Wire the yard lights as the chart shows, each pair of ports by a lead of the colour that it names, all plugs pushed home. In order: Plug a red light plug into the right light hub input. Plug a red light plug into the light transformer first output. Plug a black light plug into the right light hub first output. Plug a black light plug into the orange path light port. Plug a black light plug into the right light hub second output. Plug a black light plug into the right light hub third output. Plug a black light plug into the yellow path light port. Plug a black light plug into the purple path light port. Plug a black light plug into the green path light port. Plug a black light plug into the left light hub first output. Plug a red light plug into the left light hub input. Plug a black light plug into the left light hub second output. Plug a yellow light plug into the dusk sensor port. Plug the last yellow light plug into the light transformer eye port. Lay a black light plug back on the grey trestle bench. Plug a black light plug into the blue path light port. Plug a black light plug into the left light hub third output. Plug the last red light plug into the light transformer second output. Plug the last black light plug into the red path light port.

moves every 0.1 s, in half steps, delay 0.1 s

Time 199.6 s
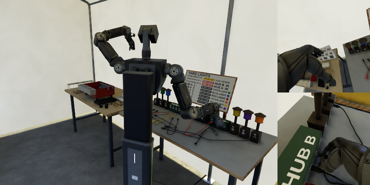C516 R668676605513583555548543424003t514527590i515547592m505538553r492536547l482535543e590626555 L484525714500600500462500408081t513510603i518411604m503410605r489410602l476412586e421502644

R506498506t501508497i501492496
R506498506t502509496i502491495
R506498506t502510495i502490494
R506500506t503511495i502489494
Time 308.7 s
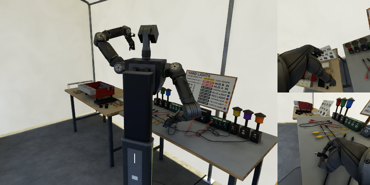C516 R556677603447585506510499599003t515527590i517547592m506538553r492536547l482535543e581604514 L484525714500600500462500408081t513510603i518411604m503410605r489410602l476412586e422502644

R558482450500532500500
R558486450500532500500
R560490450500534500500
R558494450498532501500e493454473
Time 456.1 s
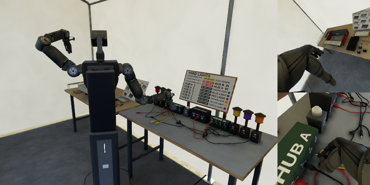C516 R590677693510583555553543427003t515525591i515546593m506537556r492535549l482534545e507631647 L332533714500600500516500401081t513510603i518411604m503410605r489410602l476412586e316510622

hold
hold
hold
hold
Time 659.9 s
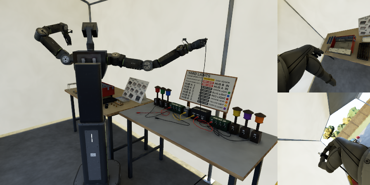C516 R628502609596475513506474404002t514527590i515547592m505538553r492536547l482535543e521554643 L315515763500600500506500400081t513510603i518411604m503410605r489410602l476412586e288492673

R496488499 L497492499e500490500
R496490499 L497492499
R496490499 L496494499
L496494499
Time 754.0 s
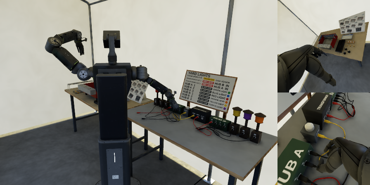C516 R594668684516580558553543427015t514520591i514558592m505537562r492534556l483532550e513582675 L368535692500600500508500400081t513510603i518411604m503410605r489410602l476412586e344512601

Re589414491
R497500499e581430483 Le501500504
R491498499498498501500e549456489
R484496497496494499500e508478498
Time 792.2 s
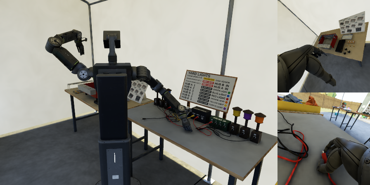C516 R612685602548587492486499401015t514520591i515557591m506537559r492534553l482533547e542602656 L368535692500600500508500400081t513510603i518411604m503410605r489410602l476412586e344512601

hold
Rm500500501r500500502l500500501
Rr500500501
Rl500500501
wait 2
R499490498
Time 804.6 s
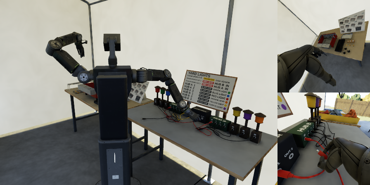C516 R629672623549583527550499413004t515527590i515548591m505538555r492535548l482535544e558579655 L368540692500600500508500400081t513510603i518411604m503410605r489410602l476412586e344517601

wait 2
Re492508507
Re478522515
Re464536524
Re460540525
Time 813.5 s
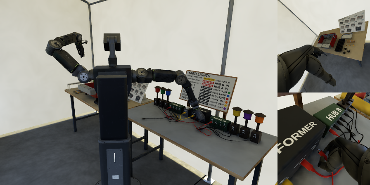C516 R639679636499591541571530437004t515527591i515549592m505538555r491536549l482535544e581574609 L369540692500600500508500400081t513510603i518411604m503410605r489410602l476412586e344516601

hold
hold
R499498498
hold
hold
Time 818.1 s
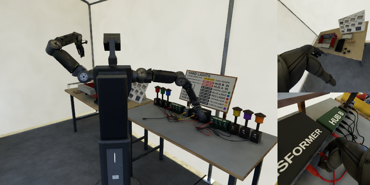C516 R642677638499591541571530437003t515528590i515548591m505538553r491536547l481535543e581576609 L369540692500600500508500400081t513510603i518411604m503410605r489410602l476412586e344516601

R499498496t501505498i501496498
Rt500501500i500499500
Rt500499500i500501500
R497498497t500498500i500502500
R494498494501504497500t500498499i500502499
R491496490503508497500t500497500i500503500
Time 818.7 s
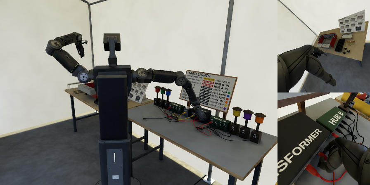C516 R642677638499591541571530436006t515525591i515550591m505538553r491536547l481535543e581575609 L369540692500600500508500400081t513510603i518411604m503410605r489410602l476412586e344516601

R488496489503512495500t500497500
R486496488503514495500i499503500m500500501r500499501l500499501
R484496488505514494500t499501500i499503500m500499505r500499504l501498504
R484496488505514494500m500499506r500499503l500499503e500484506
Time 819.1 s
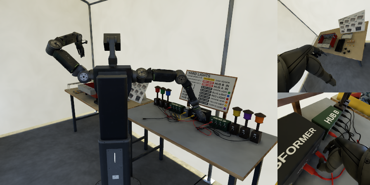C516 R640677636505590543568529432010t515522591i515553591m505538554r492535548l481535543e581573610 L369540692500600500508500400081t513510603i518411604m503410605r489410602l476412586e344516601

R486498488503512495500i500501500m500499506l501498503e503488501
R489498491503510497500t500501500m500500504r500499504l501498503
Rm500500503l501499503
Rr500500504
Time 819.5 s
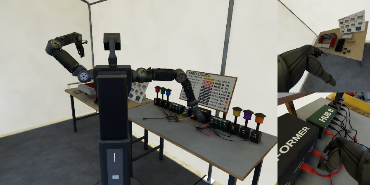C516 R638677635510589544563529428008t514524591i515554592m505536561r492534552l482532548e581570611 L369540692500600500508500400081t513510603i518411604m503410605r489410602l476412586e344516601

Rr500500502
Rl500500501
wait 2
R496502499
R494506502
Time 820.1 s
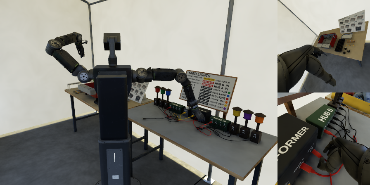C516 R638677635510589545563529428008t514525591i515554592m505536562r492534555l482532550e581570611 L369540692500600500508500400081t513510603i518411604m503410605r489410602l476412586e344516601

hold
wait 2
R497498499
Rt500504500i500495500
hold
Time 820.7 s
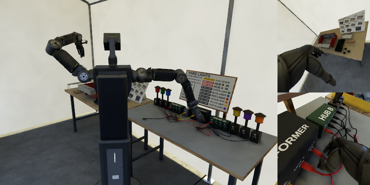C516 R638678635510589544563529428008t514525591i515554592m505536562r492534555l482532550e581571611 L369540692500600500508500400081t513510603i518411604m503410605r489410602l476412586e344516601

Rt500504500i501495500
Ri501495500
Rt500497500i501495500
Ri500495500
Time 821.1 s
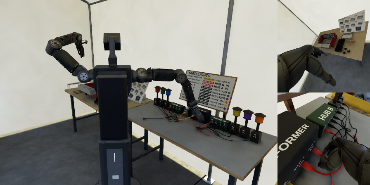C516 R637678635510589545563529428001t515528591i516548592m505536562r492534555l482532550e581571611 L369540692500600500508500400081t513510603i518411604m503410605r489410602l476412586e344516601

Rt500499500
Rt500504498i500498498
Rt500502500i500498500
Ri500499500
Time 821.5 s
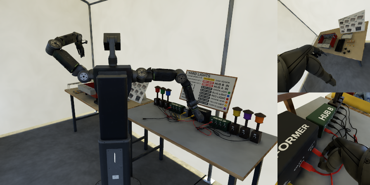C516 R638678635510589544563529428001t515527590i516544592m505536562r492534555l482532550e581571611 L369540692500600500508500400081t513510603i518411604m503410605r489410602l476412586e344516601

Rt501504498i501496498m500500499r500500499
Rt501508496i502493495m500500497r500500497l500500498
Rt501510495i502491494l501500498
Rt501510496m500500497
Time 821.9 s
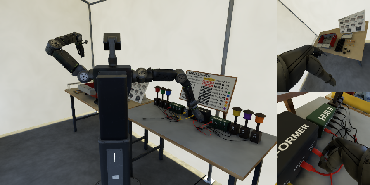C516 R637678635510589544563529428000t515528590i517544591m505536561r492534554l482532549e581571611 L369540692500600500508500400081t513510603i518411604m503410605r489410602l476412586e344516601

Rm500500497r500500498l501501498
Rt501508497i501492495r500500498
Rt500505498i501495497m500500497r500500498l500500498
Rt501504499i501495498r500500498l500500498
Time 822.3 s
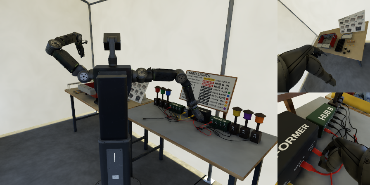C516 R637678635510589544563529428000t515530590i516544592m505536557r492534551l483533547e581571611 L369540692500600500508500400081t513510603i518411604m503410605r489410602l476412586e344516601

Rm500500498r500500498
Rm500501499r500501498l500501499
Rt500505498i500495497
hold
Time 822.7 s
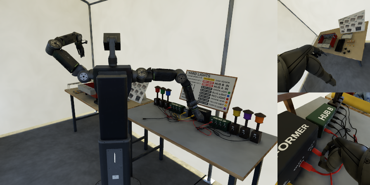C516 R637678635510589544563529428000t515529590i517544592m505537554r492534549l482533544e581571611 L369540692500600500508500400081t513510603i518411604m503410605r489410602l476412586e344516601

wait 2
R499496496
R501494496i501494497r500501499l500501499
R503494495
R503494495t501506498m500500499
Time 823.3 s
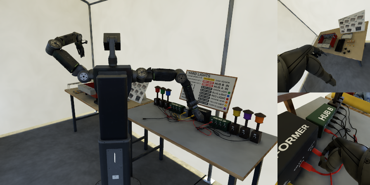C516 R638677635510589545563529428000t514529590i516543592m505537554r492535548l482534544e581571611 L369540692500600500508500400081t513510603i518411604m503410605r489410602l476412586e344516601

Ri502494496r499501499
Rt501507497i502493495
Rt501508496i501491494
Rt500510495i499490493
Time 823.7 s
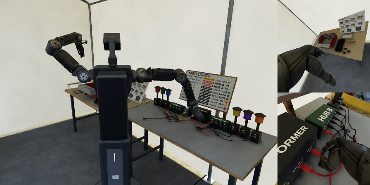C516 R638677634510589544563529428000t515529591i519544593m505537553r491536547l482535543e581570611 L368540692500600500508500400081t513510603i518411604m503410605r489410602l476412586e344516601

Rl500500499
Rt502507497i501492495
Rt502506497i501493495
Rt501505498i501494496
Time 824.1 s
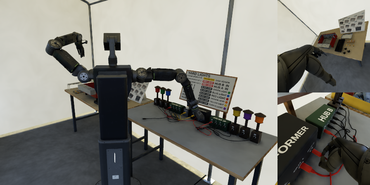C516 R638677635510589544563529428000t514529591i516543593m505537553r491536547l482535543e581570611 L369540692500600500508500400081t513510603i518411604m503410605r489410602l476412586e344516601

Rl500500501
Rm500500501r500500501
R502498499
R503498501
R504496505t501506498
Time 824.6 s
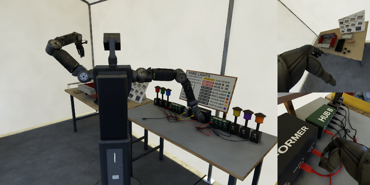C516 R638677635510589544563529428000t513529591i516543592m505537554r491536548l481535543e581570611 L368540692500600500508500400081t513510603i518411604m503410605r489410602l476412586e344516601

R506496506t502507497i502493495
R506496506t502508497i502492495m500500499r500500499
R509496508t502509496i502491494
R509496508t502510495i502490493
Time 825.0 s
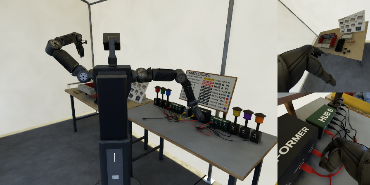C516 R639677635510589544563529428000t513529591i516543593m505537553r491536548l481535543e581571611 L368540692500600500508500400081t513510603i518411604m503410605r489410602l476412586e344516601

R511496509t502511495l500500499
Rm500501500
R509498510
R509496510
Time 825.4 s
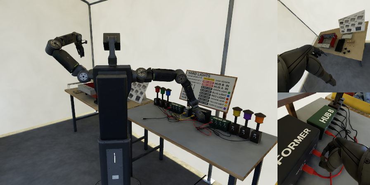C516 R639676635510589544563529428000t513530591i516544593m505538553r491536547l481535543e581571610 L368540692500600500508500400081t513510603i518411604m503410605r489410602l476412586e344516601

R512496511
R512494513
R516494516
R516494518
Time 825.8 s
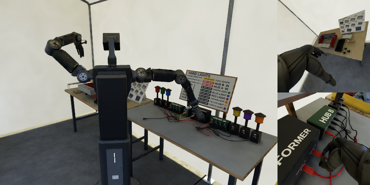C516 R640676635510589544563529428000t513530591i516544593m505538553r491536547l481535543e581572610 L368540692500600500508500400081t513510603i518411604m503410605r489410602l476412586e344516601

R503504501500500500500
hold
hold
hold
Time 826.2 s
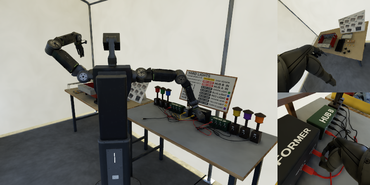C516 R640677635510589544563528427000t513530591i516544593m506538553r491536547l481535543e581572610 L368540692500600500508500400081t513510603i518411604m503410605r489410602l476412586e344516601

R503498503
hold
hold
R500500500
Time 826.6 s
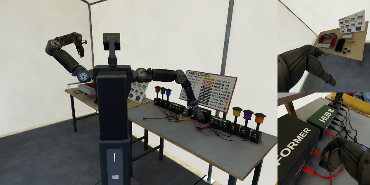C516 R640677635510589544562528427000t513530591i516544593m506538553r491536547l481535543e581572610 L368540692500600500508500400081t513510603i518411604m503410605r489410602l476412586e344516601

R495500497
R494500495
R494500494t502509495
R494498494t502506497i501493495m500500499
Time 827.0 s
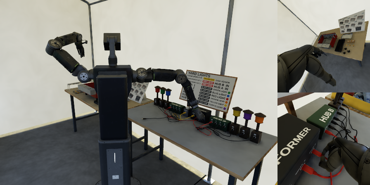C516 R639677635510589544563529427000t514530591i516544593m505538553r491536547l481535543e581572611 L369540692500600500508500400081t513510603i518411604m503410605r489410602l476412586e344516601

Rt501505497i501494496m500499500
Rt501506497i501493496
Rt501507497i501492495
Rt500507497i499493495
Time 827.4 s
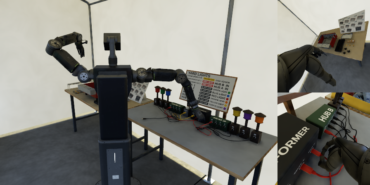C516 R639677635510589544563529427000t516529591i518544593m506537553r491536547l481535543e581571611 L369540692500600500508500400081t513510603i518411604m503410605r489410602l476412586e344516601

Rt500508496i500492494m500501500
Rt500509496i502492495
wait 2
Rt500507496i501494495m500500501l501500501
Rt499501498i500503498m500499504r500499503
Rt499493500i499512499m500499507r500498507l501499504
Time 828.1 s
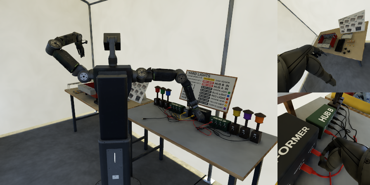C516 R639677635510589544563529427000t515529591i516543592m506538553r491536547l481535543e581571611 L369540692500600500508500400081t513510603i518411604m503410605r489410602l476412586e344516601

Rt499491500i498515500m500499507r500499505l501498506
Rt499490501
Rt499495500m500500503r500500502
Rt500499500l500500502
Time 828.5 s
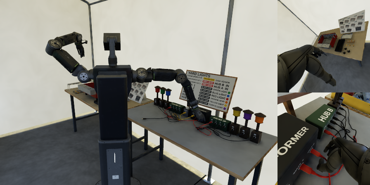C516 R639677634510589544563529427014t514520591i514558592m506537561r491534553l482533549e581571611 L369540692500600500508500400081t513510603i518411604m503410605r489410602l476412586e344516601

hold
R497490497r500500501
R496476495
R493462492e495456525
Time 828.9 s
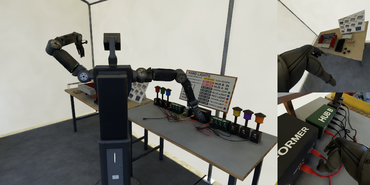C516 R639676634510589544563529427015t514520591i514559592m506537562r491534555l482533550e581569612 L369540692500600500508500400081t513510603i518411604m503410605r489410602l476412586e344516601

R486452488e493442532
R485456486
R488472489
hold
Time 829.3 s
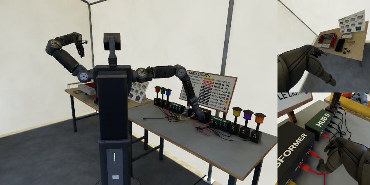C516 R637669633510589544563529428015t514520591i514559592m506537562r491534555l482533550e580562616 L369540692500600500508500400081t513510603i518411604m503410605r489410602l476412586e344516601

hold
hold
hold
hold
Re495500523
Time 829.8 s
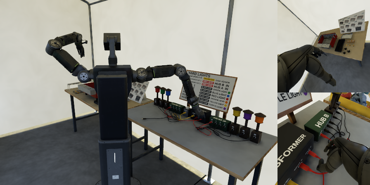C516 R637669633510589544563529427015t514520591i514559592m506537562r491534555l482533550e580560617 L369539692500600500508500400081t513510603i518411604m503410605r489410602l476412586e344516601

Re490500541
Re486502555
Re484506555
Re486508548
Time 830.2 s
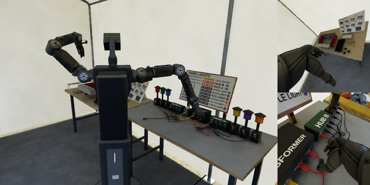C516 R637669633510589544563529427015t514520591i514559592m506537562r491534555l482533550e579560622 L369540692500600500508500400081t513510603i518411604m503410605r489410602l476412586e344516601

Re489506537
Re491504524
Re496504514
Re497502509
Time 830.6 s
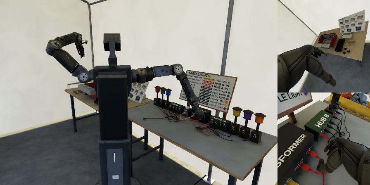C516 R637669633510589544563529427015t514520591i514559592m506537562r491534555l482533550e576561629 L369540692500600500508500400081t513510603i518411604m503410605r489410602l476412586e344516601

Re498502507
Re498502507
Re496502508
Re497502509
Re497502509
Re497502509
Re497502509
Re497504509
Re497504511
Re495504512
Re495504512
Re495502512
R494494494500498500500e497496509 Le499500503
R485490486499498498500e472510563
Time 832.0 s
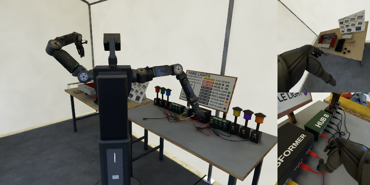C516 R637669633510589544563529427015t514520591i514559592m506537562r491534555l482533550e576561630 L369540692500600500508500400081t513510603i518411604m503410605r489410602l476412586e344516601

R472482477501494496500e498474501
R461476468499492492500e507454470
R444470455499488492500e518432438
R423468436496482493500
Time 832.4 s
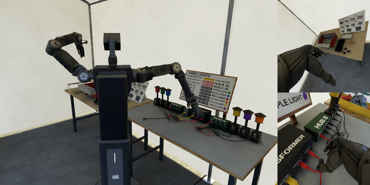C516 R634665631511588546566528430015t514520591i514559592m506537562r491534555l482533550e574560634 L369540693500600500508500400081t513510603i518411604m503410605r489410602l476412586e343516601

R416472432493478492500
R422478445494476489500
R421484456496472489500
R418490459496470489500
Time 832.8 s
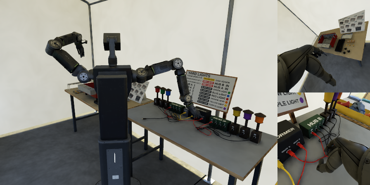C516 R619661619511589544577520440015t514520591i514559592m506537562r491534555l482533550e575549627 L368540692500600500508500400081t513510603i518411604m503410605r489410602l476412586e344516601

R418492459496468489500
R419494456496468489500
R427496462498470488500e510516486
R437498467499472490500
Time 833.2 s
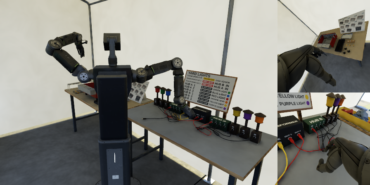C516 R606660613509590543587513453015t514520591i514559592m506537562r491534555l482533550e575549628 L369540692500600500508500400081t513510603i518411604m503410605r489410602l476412586e344516601

R450500476499478492500
R463502482498484494500
R477502488499490496500
R487500493
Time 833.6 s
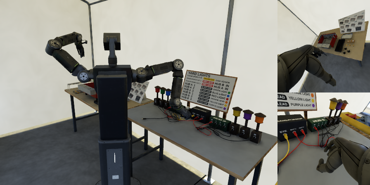C516 R598660609508590543593508465015t514520591i514559592m506537562r491534555l482533550e577553625 L368540692500600500508500400081t513510603i518411604m503410605r489410602l476412586e343516601

hold
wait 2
R499496498 L499496496
R499484498e500484500 L499484496e502486499
R499468498e500468500 L499466496e502468499
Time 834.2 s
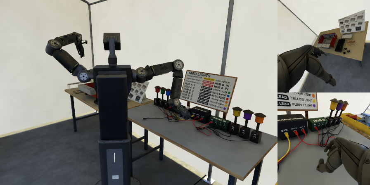C516 R597660609508590543594508466015t514520591i514559592m506537562r491534555l482533550e577553625 L368540692500600500508500400081t513510603i518411604m503410605r489410602l476412586e343516601

R499450498e498450501 L499450496e502452499
R499442496e499444503 L499442496e503446501
R499442498e499444503 L499442496e503446501
R499454498e501452497 L499452498e498450501
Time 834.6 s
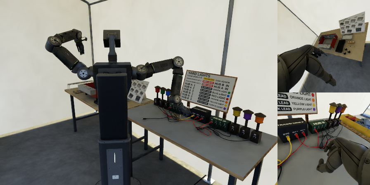C516 R597652609508590544594508466015t514520591i514559592m506537562r491534555l482533550e577546625 L369532692500600500508500400081t513510603i518411604m503410605r489410602l476412586e344509601

R499472498e503470495 L497472499e498466501
hold
L499498496
hold
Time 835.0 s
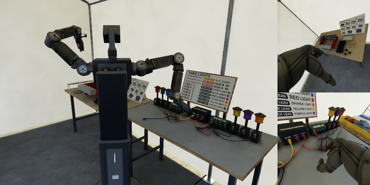C516 R597646609508590543594508466015t514520591i514559592m506537562r491534555l482533550e577540624 L368526692500600500508500400081t513510603i518411604m503410605r489410602l476412586e344503601

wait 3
R499496496498498501500
R499494496496494499500
R498492494491488499500e495500516
R498492494489482497500e493502523
